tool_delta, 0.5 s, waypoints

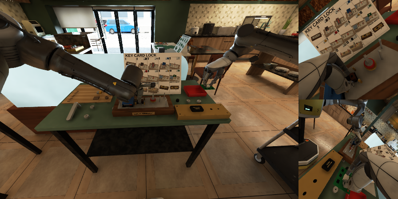R 342 287 509, 0 100 1, -100 0 -4, 7, tips 16 35 134, 17 66 135, 7 48 70, -11 45 62. L -58 380 483, 0 100 0, 5 0 -100, 8, tips 16 -32 134, 17 -65 135, 7 -47 74, -11 -44 66. Base. Camera 443, 0 62 79, 100 0 0

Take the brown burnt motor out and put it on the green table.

R500500500500500500493t501507498i501493498m500500500r500499501 L479503435500500500492t501485496i502514495m500500494r500498495 B500500500
